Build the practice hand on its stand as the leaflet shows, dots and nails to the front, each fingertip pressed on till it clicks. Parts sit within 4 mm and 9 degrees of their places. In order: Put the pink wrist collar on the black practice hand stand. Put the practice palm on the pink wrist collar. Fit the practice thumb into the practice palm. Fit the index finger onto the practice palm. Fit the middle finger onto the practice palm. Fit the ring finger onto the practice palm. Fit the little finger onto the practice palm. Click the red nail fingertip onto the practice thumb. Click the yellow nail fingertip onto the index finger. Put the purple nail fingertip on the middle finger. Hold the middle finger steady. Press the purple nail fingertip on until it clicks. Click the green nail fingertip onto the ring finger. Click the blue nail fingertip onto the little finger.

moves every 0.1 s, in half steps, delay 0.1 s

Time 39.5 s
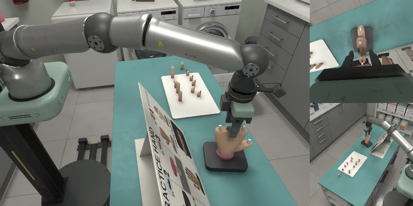C539 R551615360501600505493505400048e464546382

R492474557500490500500
R488484585498486500500
R484496601498484500500e483434534
R483506605500484498490
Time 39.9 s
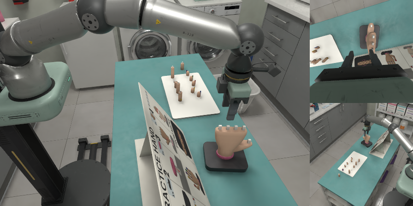C539 R549608372501600504501504400048e462534387

R485512603500484498500
R487516605500482500500
R487520605500482500500
R485522603500484500500
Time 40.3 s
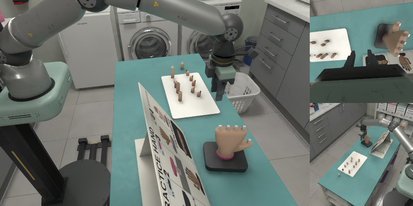C539 R546610396501600504514504401038e460524395

R485522603500484500500
R487522603498482498500
R486520601498482498500
R484522601500484500500
